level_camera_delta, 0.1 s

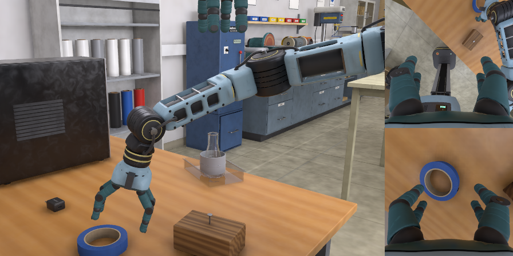R -158 402 769, -28 96 0, 96 28 -1, 91, tips 18 -53 131, 19 54 131, -19 54 131, -19 -54 132. L 41 -11 578, 0 100 0, -8 0 100, 112, tips 19 66 131, 19 -66 131, -19 -66 131, -19 66 131. Camera 480, 0 25 97, 100 0 0

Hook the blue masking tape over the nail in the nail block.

R498527502500500500479t500511500i500489500m500489500r500511500 L500500500
